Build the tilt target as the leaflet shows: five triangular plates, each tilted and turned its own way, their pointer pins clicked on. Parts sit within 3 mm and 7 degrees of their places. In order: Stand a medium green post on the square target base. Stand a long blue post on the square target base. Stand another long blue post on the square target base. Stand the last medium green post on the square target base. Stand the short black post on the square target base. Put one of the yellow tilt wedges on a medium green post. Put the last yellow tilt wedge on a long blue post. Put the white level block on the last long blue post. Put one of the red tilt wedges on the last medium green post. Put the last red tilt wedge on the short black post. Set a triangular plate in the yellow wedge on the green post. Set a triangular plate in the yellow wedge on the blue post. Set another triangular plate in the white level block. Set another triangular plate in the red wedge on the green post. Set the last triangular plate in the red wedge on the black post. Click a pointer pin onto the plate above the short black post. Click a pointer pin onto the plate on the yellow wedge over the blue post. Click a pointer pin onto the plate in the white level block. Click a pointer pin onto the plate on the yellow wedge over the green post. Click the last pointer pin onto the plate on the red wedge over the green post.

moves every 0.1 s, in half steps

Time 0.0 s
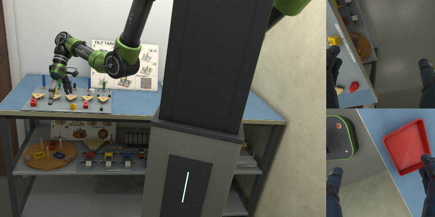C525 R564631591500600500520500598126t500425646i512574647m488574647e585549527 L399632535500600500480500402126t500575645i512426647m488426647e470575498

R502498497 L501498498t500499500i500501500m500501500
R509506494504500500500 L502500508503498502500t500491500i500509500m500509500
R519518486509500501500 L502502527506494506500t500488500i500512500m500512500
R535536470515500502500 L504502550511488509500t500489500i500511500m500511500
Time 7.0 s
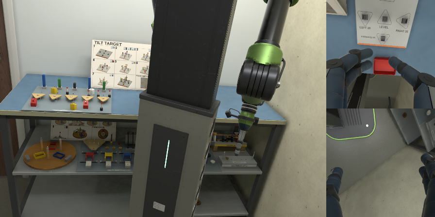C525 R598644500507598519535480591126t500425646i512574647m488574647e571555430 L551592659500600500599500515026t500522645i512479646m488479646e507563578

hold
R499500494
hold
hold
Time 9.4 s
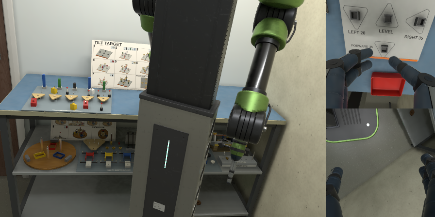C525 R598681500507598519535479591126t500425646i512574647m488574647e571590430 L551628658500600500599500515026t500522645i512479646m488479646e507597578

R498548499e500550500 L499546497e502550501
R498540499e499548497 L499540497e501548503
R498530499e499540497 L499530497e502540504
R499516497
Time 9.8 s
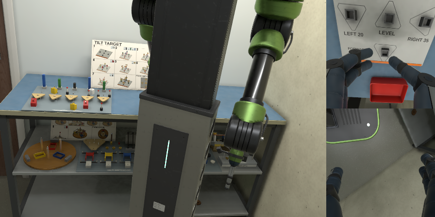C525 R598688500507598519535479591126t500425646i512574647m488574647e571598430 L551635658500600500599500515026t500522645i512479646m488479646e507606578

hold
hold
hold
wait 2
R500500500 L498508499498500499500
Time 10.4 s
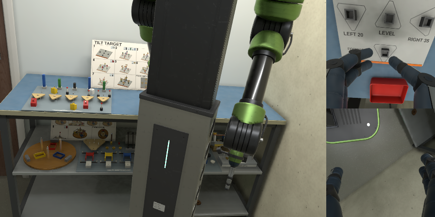C525 R598688499507598519535479591126t500425646i512574647m488574647e571599430 L551635658500600500599500515026t500522645i512479646m488479646e507607578

L495516497497500498500
L492530495
L489540491
L492542490502498501500
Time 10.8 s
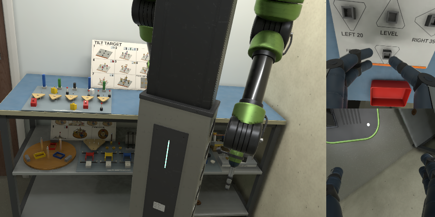C525 R598688500507598519535479591126t500425646i512574647m488574647e571600430 L550641657501600498599499515026t500522645i512479646m488479646e506608577

L495536492503498502500
L498522496503500502500
hold
L499502497
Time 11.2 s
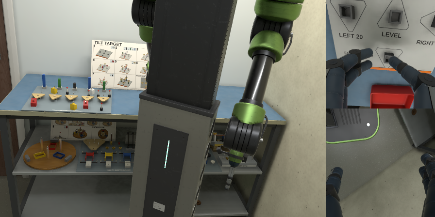C525 R598688500507598519535479591126t500425646i512574647m488574647e571600430 L550645657500600500599500516026t500522645i512479646m488479646e506609575

hold
hold
L499516497
L499536497
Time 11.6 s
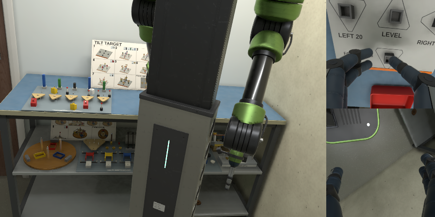C525 R598688500507598519535479591126t500425646i512574647m488574647e571600430 L550646657500600500599500516026t500522645i512479646m488479646e506610574

L499556497
L498560499
L499550497
L499532497
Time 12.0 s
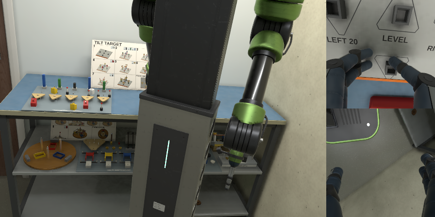C525 R598688500507598519535479591126t500425646i512574647m488574647e571600430 L550656657500600500599500516026t500522645i512479646m488479646e505611573

L501514498
hold
L498500499
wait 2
L499498494
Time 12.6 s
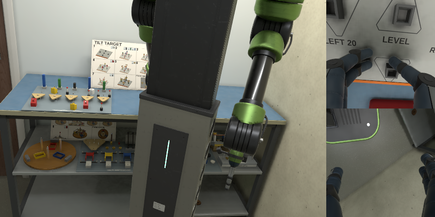C525 R598688500507598519535479591126t500425646i512574647m488574647e571600430 L549657657500600500599500516026t500522645i512479646m488479646e505611573

L500498488
L500500481
L500500474
L499500468
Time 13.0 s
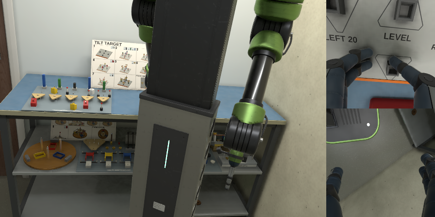C525 R598689500507598519535480591126t500425646i512574647m488574647e571600430 L549657655500600501599500516028t500524646i512479646m488479646e505612571

L499500461
L501500453
L503500447
L503502443t500496499
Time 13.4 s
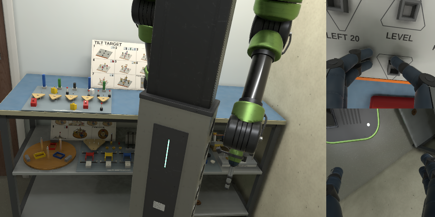C525 R597688500507598519535480592126t500425646i512574647m488574647e571599430 L549657652500600502598500518030t500526646i512479646m488479646e504614567

L503502443
L503502447t500495499
L502502449t500495499
L502502449t500494499
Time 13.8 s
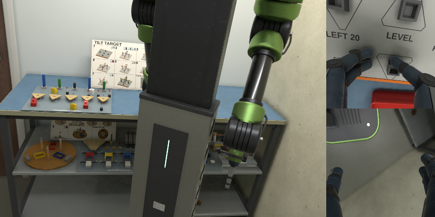C525 R598688500507598519535480591126t500425646i512574647m488574647e571599429 L549657646500600502598500518029t500525646i512479646m488479646e503616562

L502502449
L501502453t500493498
L502502459
L502502468
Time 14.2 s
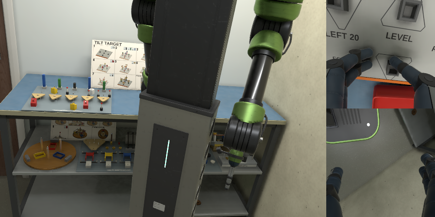C525 R598688500507598519535480591126t500425646i512574647m488574647e571599429 L549657641500600501598500518028t500524646i512479646m488479646e502618558

hold
L500500488t500494498
L500500496t500494499
L501500503
